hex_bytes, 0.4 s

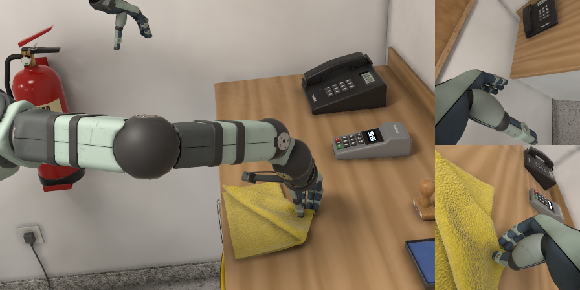R 103 671 891, 0 100 0, 41 0 91, 12, tips 13 26 105, 18 50 106, 3 51 105, -11 49 103. L -254 419 1294, 0 100 0, -69 0 -73, 81, tips 13 10 103, 18 -89 104, 3 -89 105, -11 -90 102. Camera 686, -5 49 87, 99 10 0

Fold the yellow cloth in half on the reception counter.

800800800800800800FFF7FF84F7F98017977EE8007B380080C7967F5800800800800800800000800800800800800800800800800800800800
